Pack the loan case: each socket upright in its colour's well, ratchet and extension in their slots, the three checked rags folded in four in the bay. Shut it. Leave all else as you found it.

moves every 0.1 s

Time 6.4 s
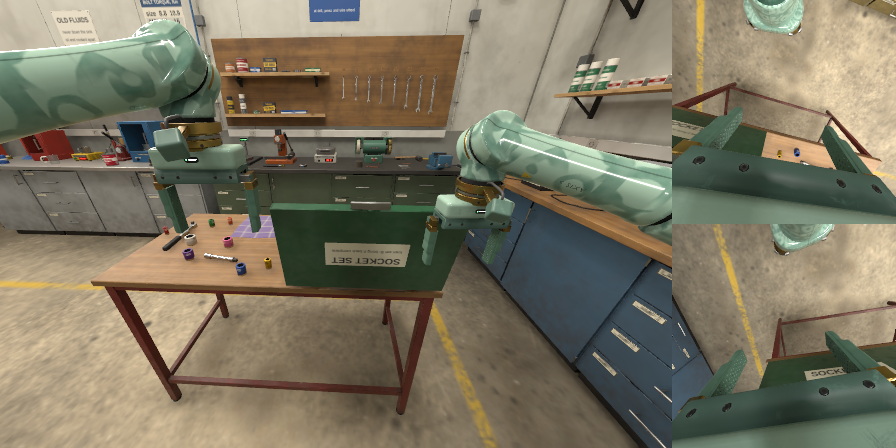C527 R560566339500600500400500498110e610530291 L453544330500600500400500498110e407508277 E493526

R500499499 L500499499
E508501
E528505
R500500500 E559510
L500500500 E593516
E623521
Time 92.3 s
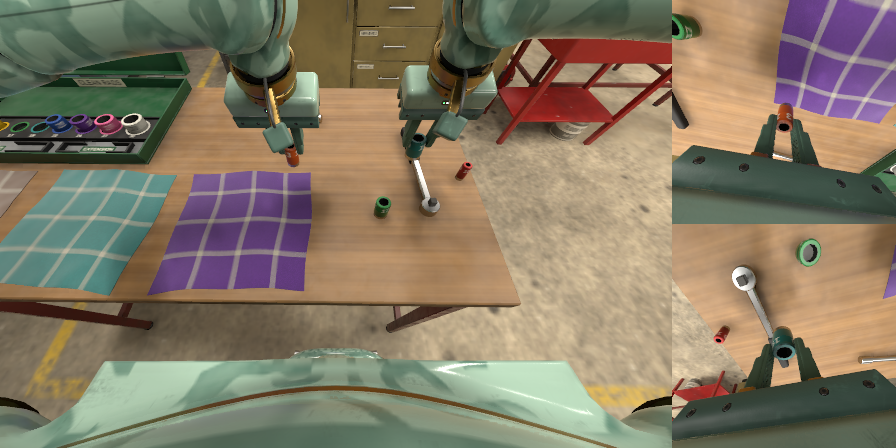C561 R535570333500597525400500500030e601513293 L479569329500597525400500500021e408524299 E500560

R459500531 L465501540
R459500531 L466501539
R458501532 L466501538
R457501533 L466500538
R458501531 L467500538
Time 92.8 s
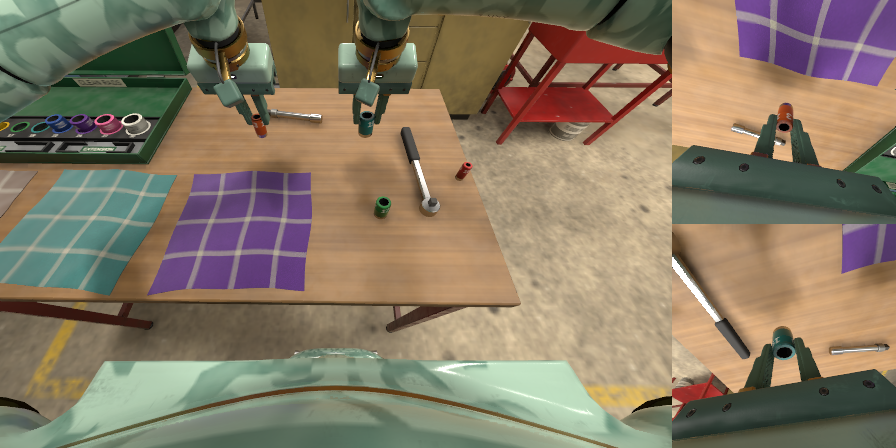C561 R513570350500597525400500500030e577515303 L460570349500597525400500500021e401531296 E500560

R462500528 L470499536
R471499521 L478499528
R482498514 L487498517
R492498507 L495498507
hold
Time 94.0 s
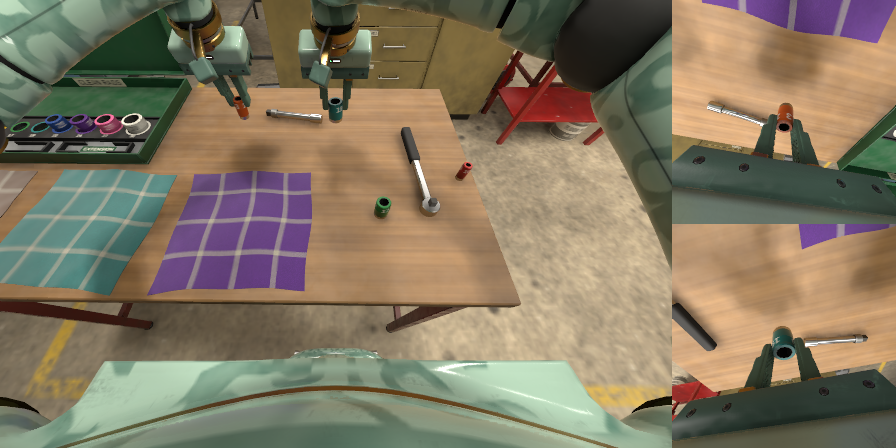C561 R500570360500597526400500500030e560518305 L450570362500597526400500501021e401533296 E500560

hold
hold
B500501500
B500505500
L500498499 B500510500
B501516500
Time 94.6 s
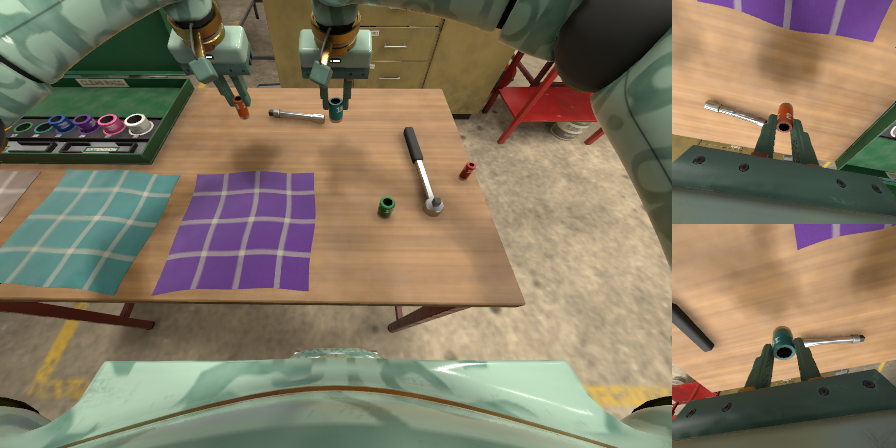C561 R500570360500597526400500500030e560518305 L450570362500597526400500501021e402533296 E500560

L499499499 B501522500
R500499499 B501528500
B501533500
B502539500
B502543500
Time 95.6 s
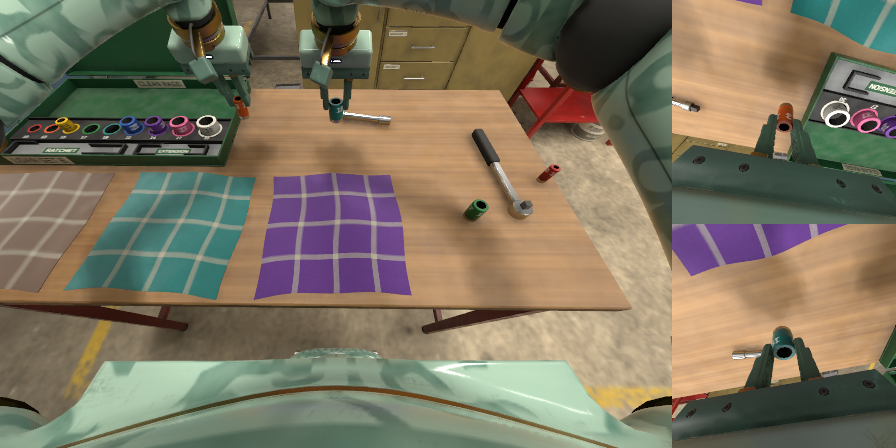C561 R500570360500597526400500500030e563518305 L450570362500597526400500501021e405533296 E500560

B503566500
B503567500
B503569499
B503571499
B503572500
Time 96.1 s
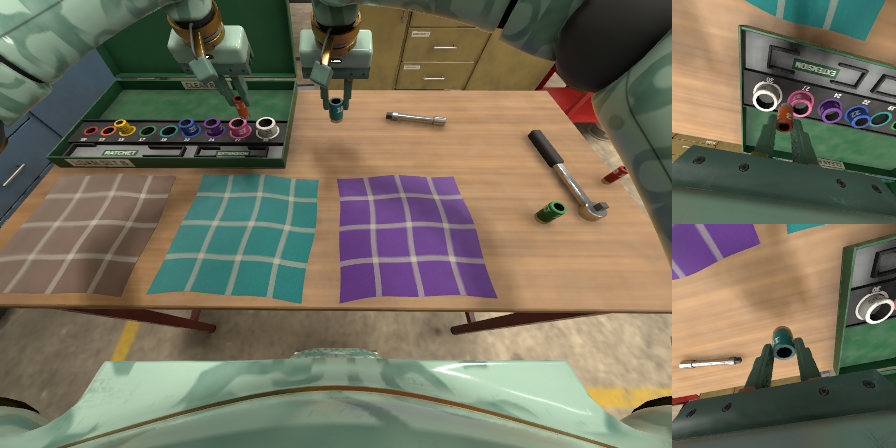C561 R500570360500597526400500500030e564518305 L450570362500597526400500501021e405533296 E500560

B502571500
B503571500
B503570500
B503569500
B502568500
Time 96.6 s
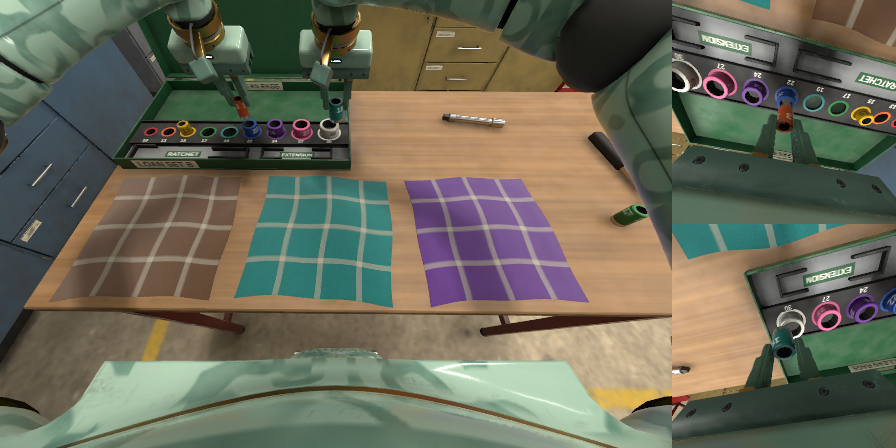C561 R500570360500597526400500500030e564518305 L450570362500597526400500501021e405533296 E500560

B502566499
R500498499 B503563499
B503560500
B502557500
B502553500
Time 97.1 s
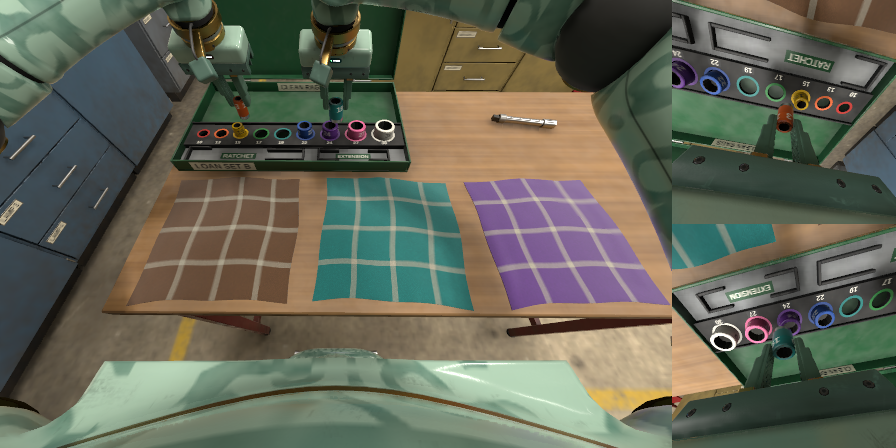C561 R500570360500597526400500500030e563518305 L450570362500597526400500501021e404533296 E500560

B502548500
B502544500
B501539500
B501534500
B501529500
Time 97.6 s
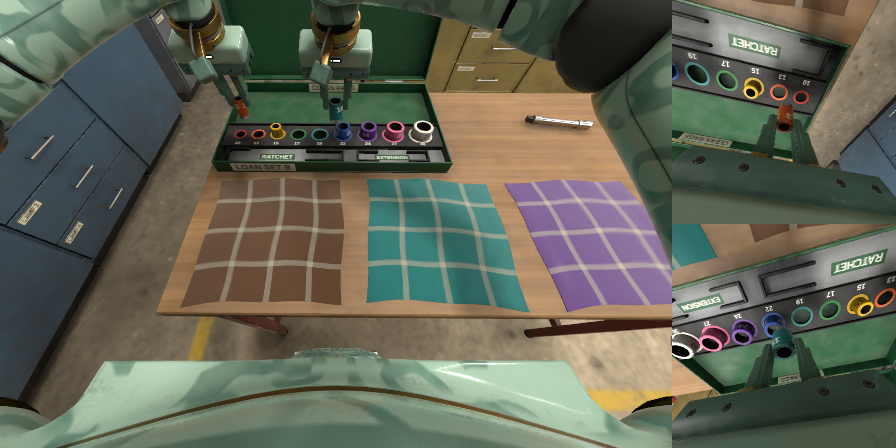C561 R500570360500597526400500500030e562518305 L450570362500597526400500501021e403533296 E500560

B501523500
B501518500
B501512500
hold
hold
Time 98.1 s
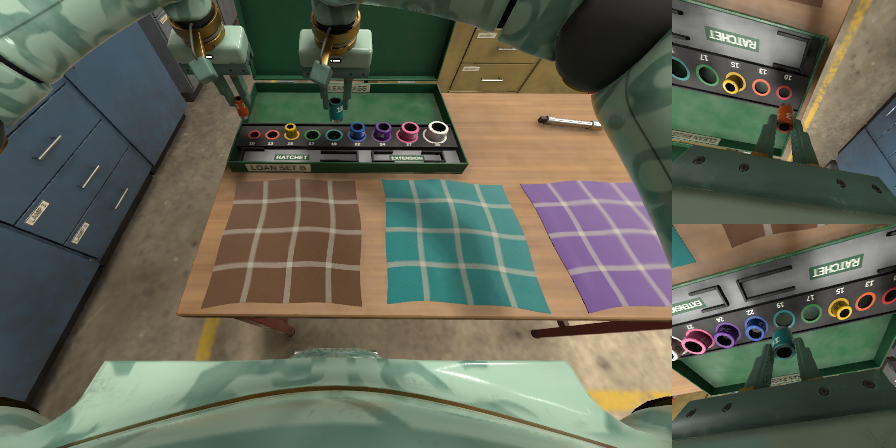C561 R500570360500597526400500500030e560518305 L450570362500597526400500501021e402533296 E500560

hold
hold
hold
R499504500
R498511501
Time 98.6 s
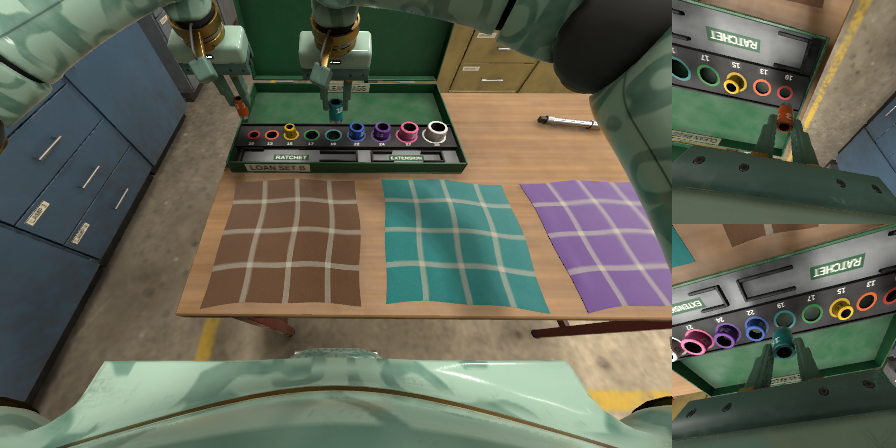C561 R500572360500597526400500500030e560519306 L450570362500597526400500501021e401533296 E500560

R497517501
R498518501
R499514501
R500509500
hold
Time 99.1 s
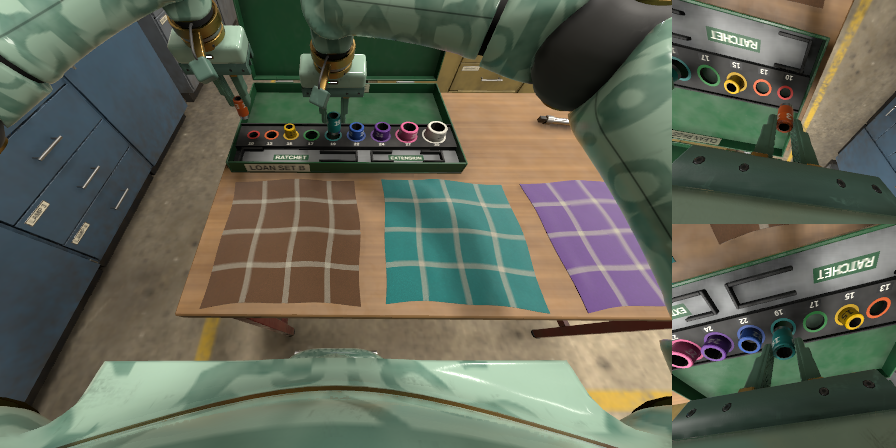C561 R499579361500597526400500500030e559523306 L450570362500597526400500501021e401533296 E500560

hold
R500499499
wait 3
R500499499
R499501499
R499503499
R499506499
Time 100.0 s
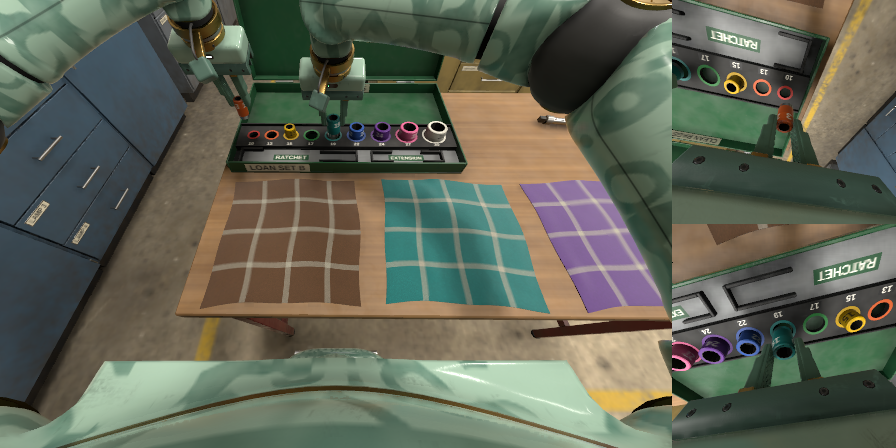C561 R499580361500597526400500500030e558524306 L450570362500597526400500501021e402533296 E500560

R500508499
R500509499
R500507499
R500506500
R500505500
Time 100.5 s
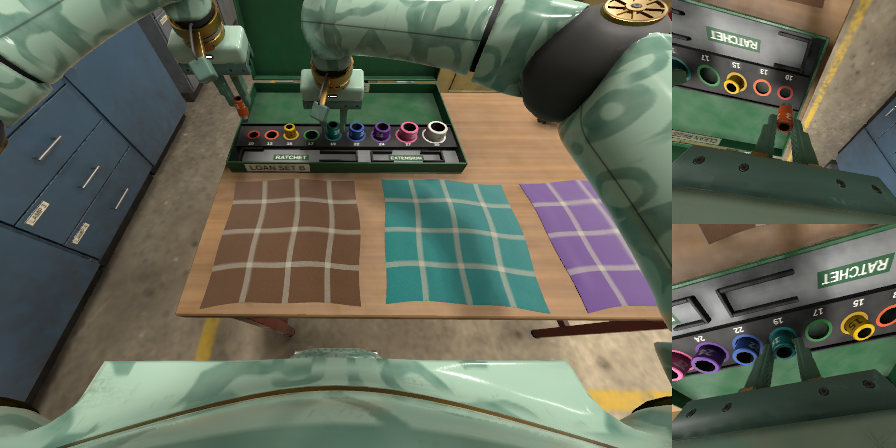C561 R498585361500597526400500500030e558527307 L450570362500597526400500501021e402533296 E500560

R500504499
R500501499
hold
hold
R500499499500500500514
R500499499500500500509
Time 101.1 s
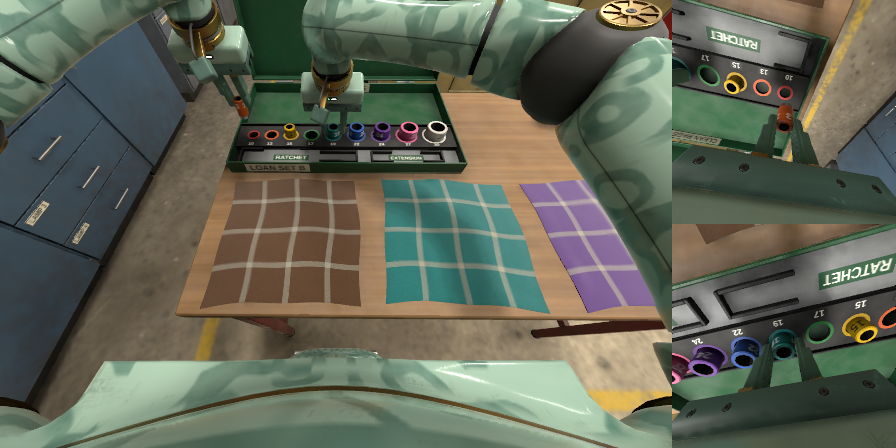C561 R498586361500597526400500500044e558527307 L450570362500597526400500501021e401533296 E500560

hold
hold
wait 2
R501495500 L502499499
R501488499 L506499499
R505477498 L513499499
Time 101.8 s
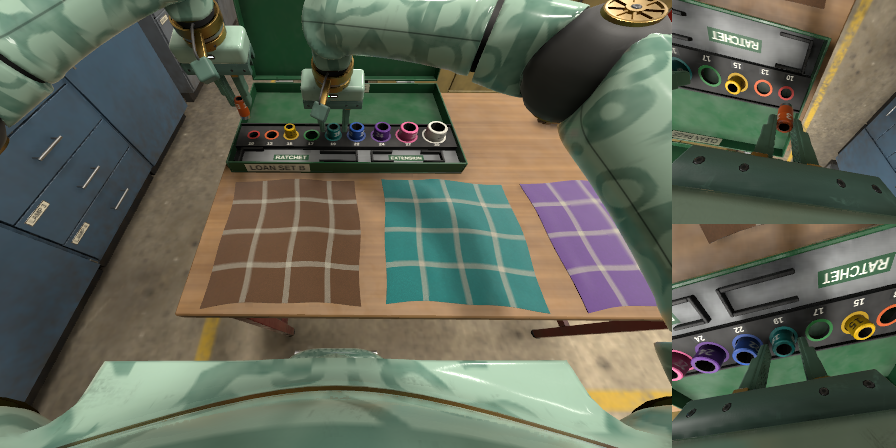C561 R499584361500597526400500500039e559526307 L451570362500597526400500501021e402533296 E500560

R511466495 L520500500
R522464491 L522502500500499500500
R536469487 L521506500
R545479484501500500504 L516509499
R549487480 L510510498
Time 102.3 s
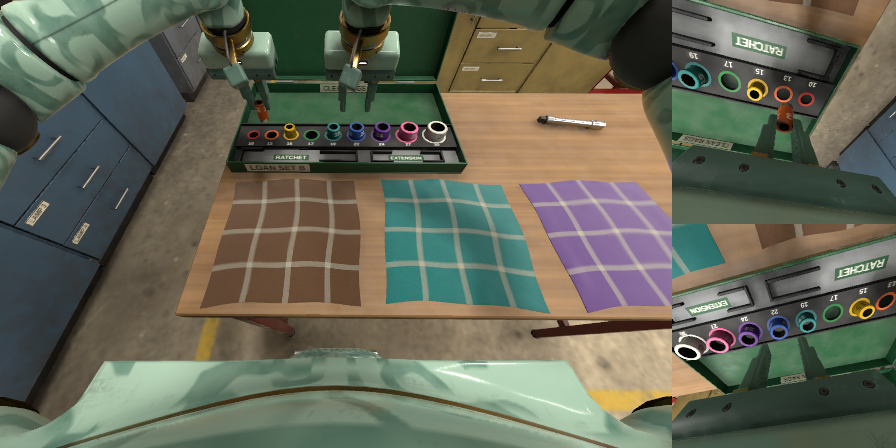C561 R512569356499596527400499500039e574517304 L461572362500597526400500500021e409533299 E500560

R549494476501500499500 L504508498
R550498474 L501507499
R551501473501500500500 L500506499
R550502472501500500500 L500506499
R547502473 L500506499
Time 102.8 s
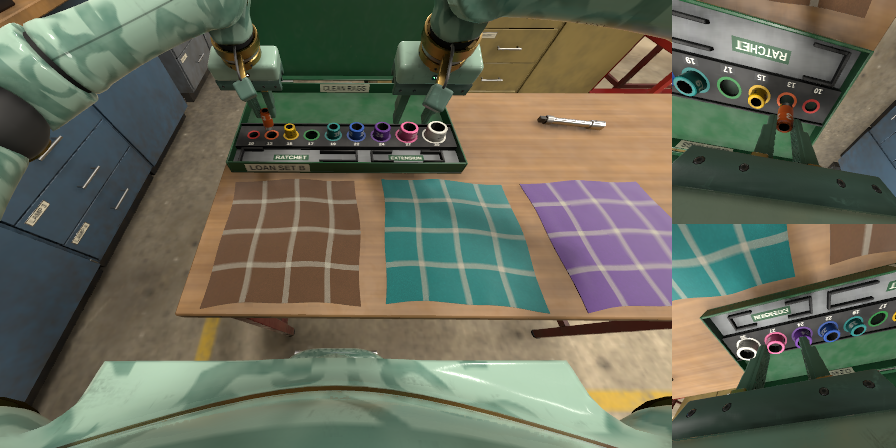C561 R538568344499595530400499500043e602516293 L462577362500597526400500500021e409536299 E500560

R544502474500500499500 L499506499
R538503478500500499500 L499505500
R528502484 L500503500
R517501491500500500500
L500500499
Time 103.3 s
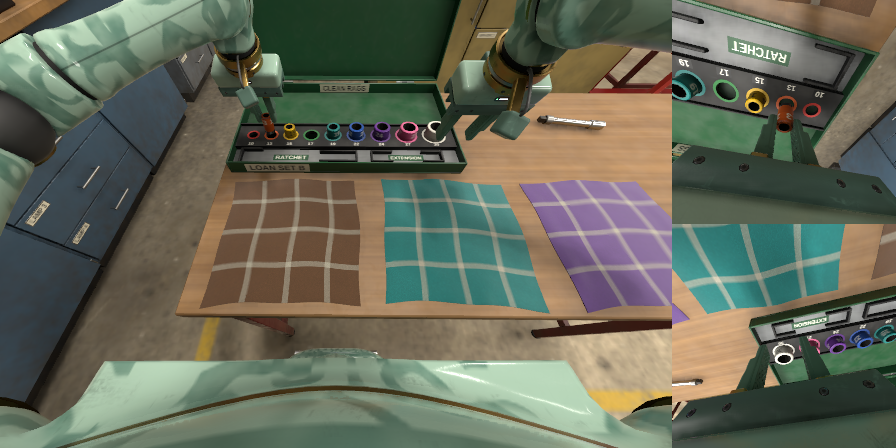C561 R554568335499595531400500499043e617518281 L462579362500597526400500500021e409537299 E500560

hold
hold
R500499499
hold
hold
L499499500
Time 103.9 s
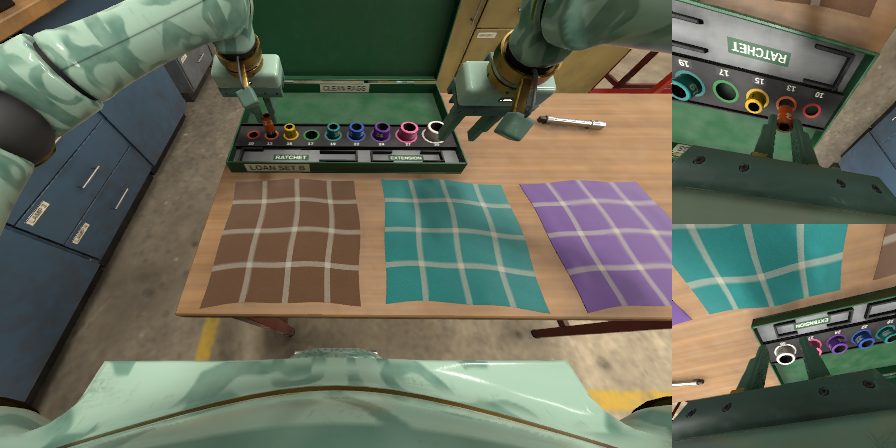C561 R555568335499595531400500499043e617518281 L462579362500597526400500500021e409537299 E500560

hold
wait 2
L500500499
L500501500
L499504500
L500507500
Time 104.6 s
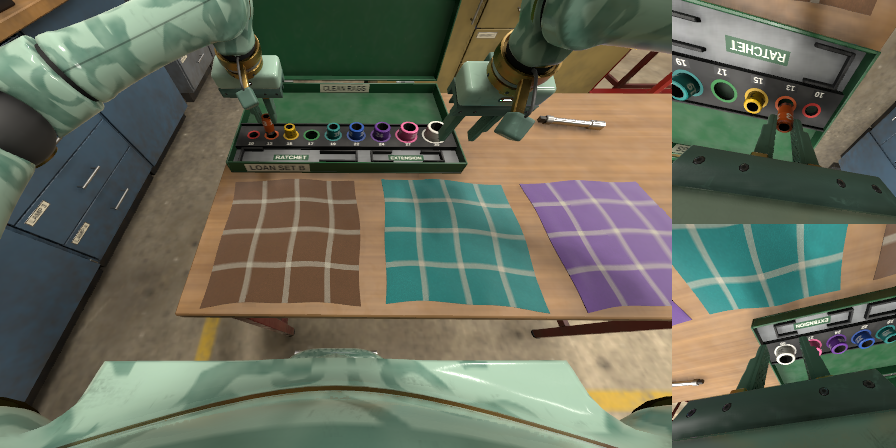C561 R555568335499595531400500499043e617518281 L461580362500597526400500500021e408538299 E500560

L500509499
L501509500
L500508500
L500507499
L500505499
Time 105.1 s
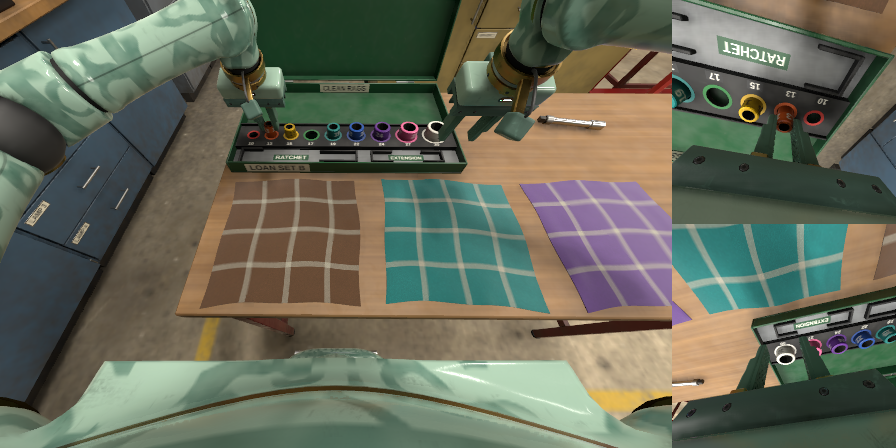C561 R555568335499595531400500499043e617518281 L462585362500597526400500500021e408540299 E500560

L500503499
hold
hold
hold
L500499499500500500515
L500499499500500500511
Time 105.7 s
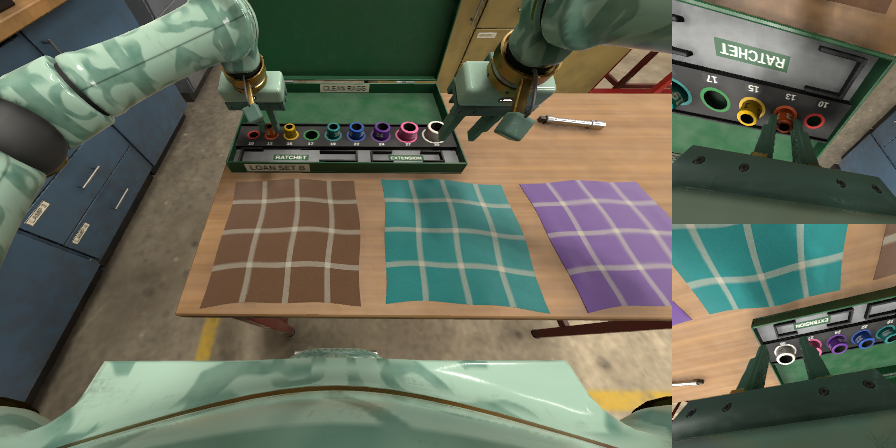C561 R555568335499595531400500499043e617518281 L462586362500597526400500500031e408541299 E500560

hold
hold
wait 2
L500495500
L500488499
L503477497
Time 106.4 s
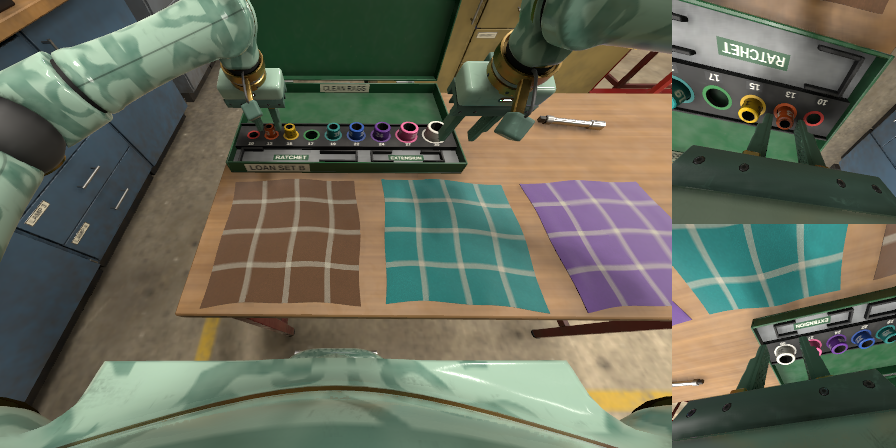C561 R555568335500595531400500499043e617518281 L462584362500597526400500500032e408540299 E500560

L507467493
L515464485
L524469474
L531477466500500500504
L533485462
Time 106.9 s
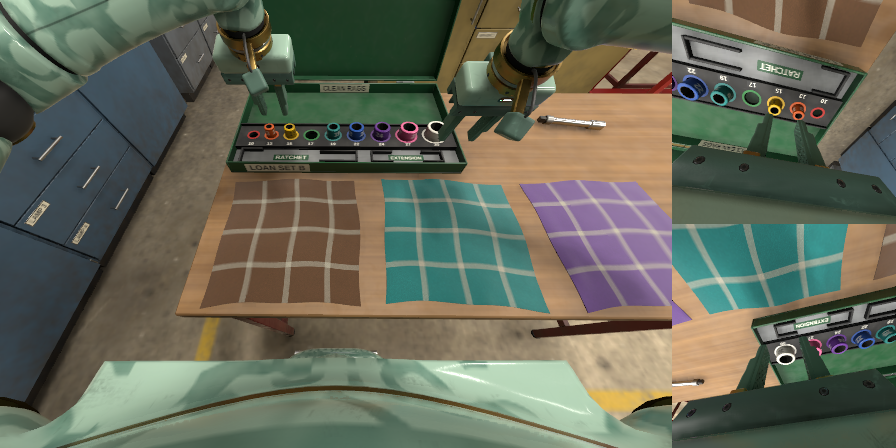C561 R555568335500595531400500499043e617518281 L471569353500596526400500500034e410529300 E500560

L534493461501500500505
L534499461
L534502461501499500503
L533502461e520491505
L534501461501500500504
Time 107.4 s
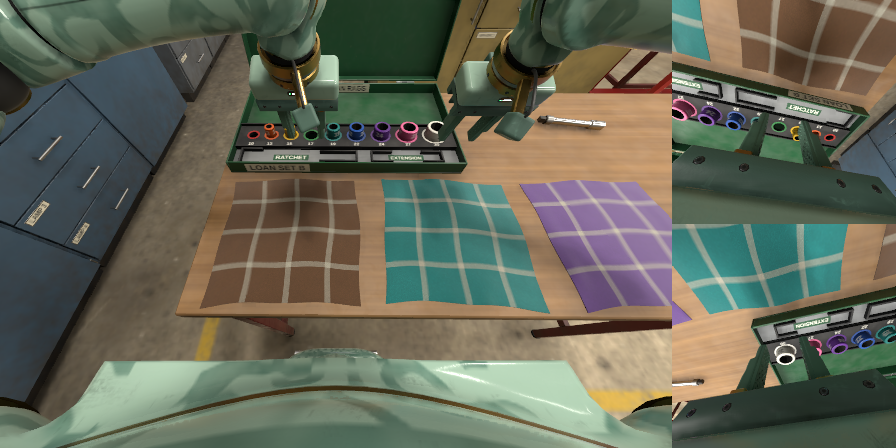C561 R555568335500595531400500499043e617518281 L489567333500596529400500499042e418522302 E500560

L535501461
L536501461501500500503
L534501463
L528501469
L520500477500501499500e520497501
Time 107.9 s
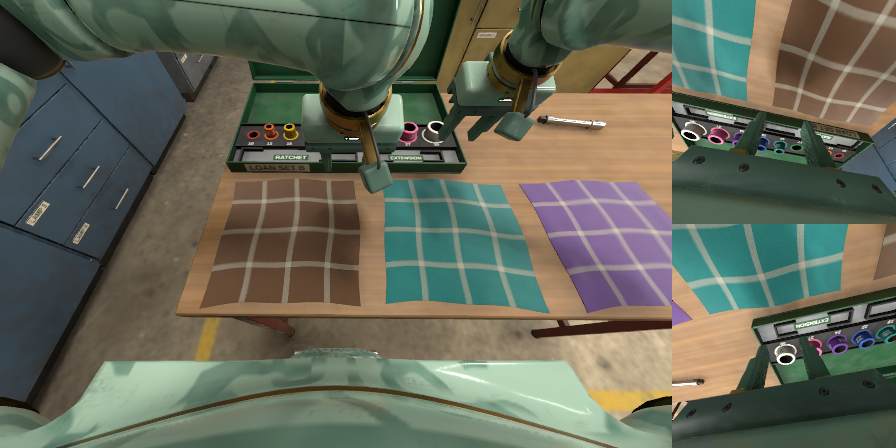C561 R555568335500595531400500499043e617518281 L506568314499595530400499499049e434514304 E500560

L512500486e512498500
L505500494500500500500e506499500
L501499499500500500504
hold
L499499500500500500497
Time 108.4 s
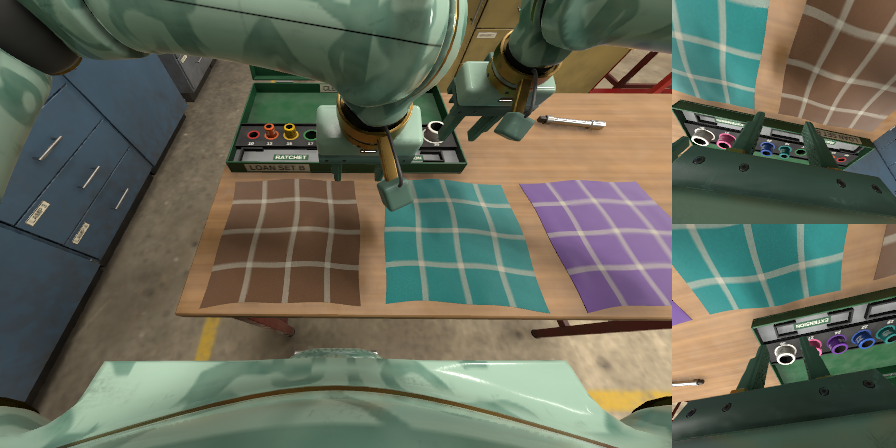C561 R555568335500595531400500499043e617518281 L509568311500595531400500500053e437514304 E500560

hold
hold
hold
L500500500
B500498500
B500494500
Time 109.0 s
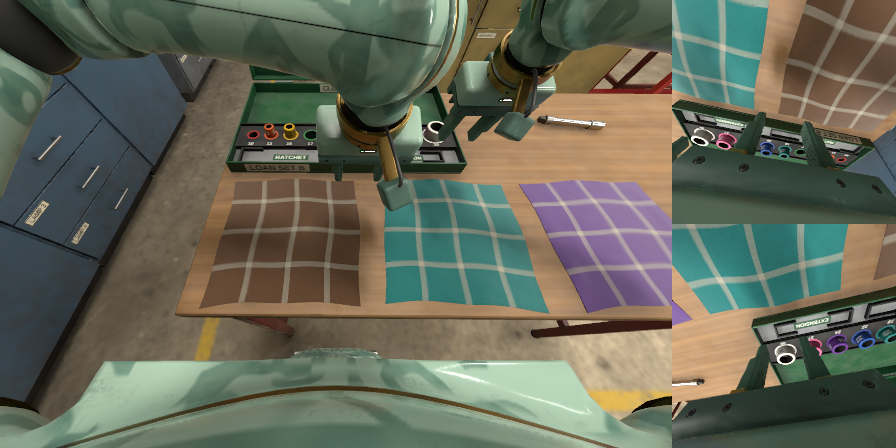C561 R555568335500595531400500499043e617518281 L509568311500595531400500500050e437514304 E500560

B500490500
B499485500
B499480500
B499476500
B499472500
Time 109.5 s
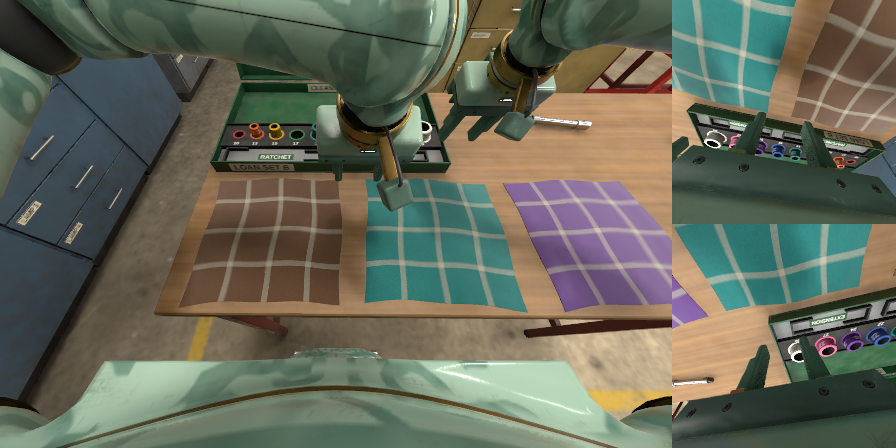C561 R555568335500595531400500499043e616518281 L509568311500595531400500500050e436514304 E500560

B499468500
B499464500
B499460500
B498456501
B498453501
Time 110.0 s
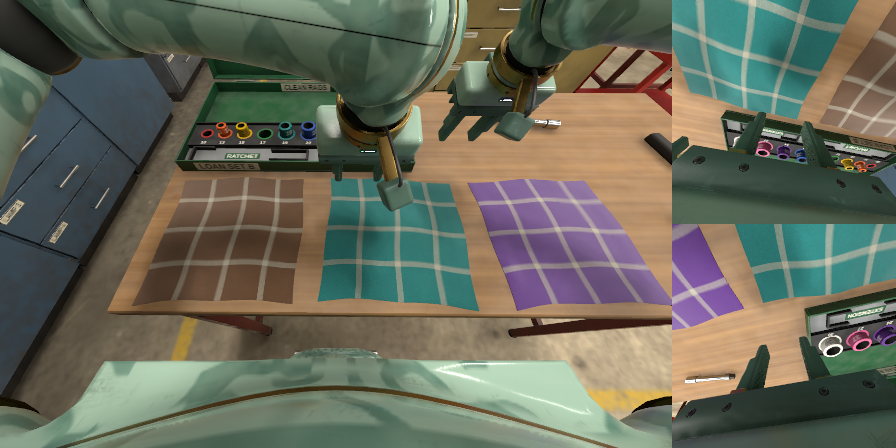C561 R555568334500595531400500499043e615518281 L509568311500595530400500500050e435514304 E500560

B498450500
B498448500
B498444500
B498442500
B498440500
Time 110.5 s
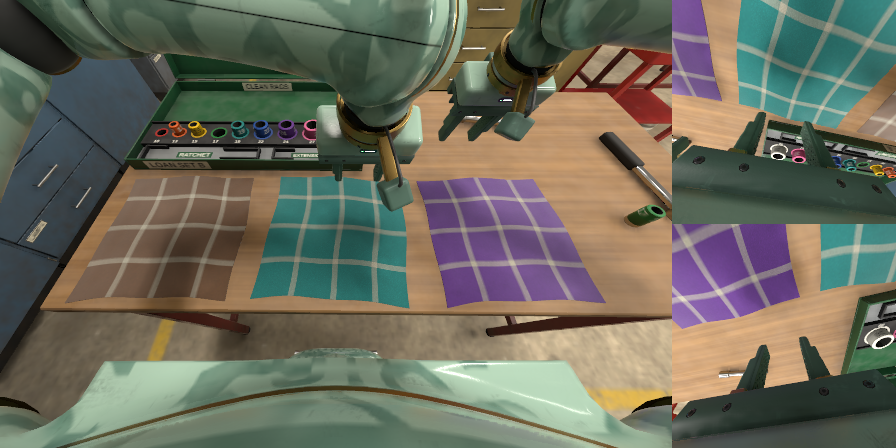C561 R555568335500595531400500499043e614518281 L509568311500595531400500500050e434514304 E500560

B498438500
B498437501
B498436501
B497435500
B497434500
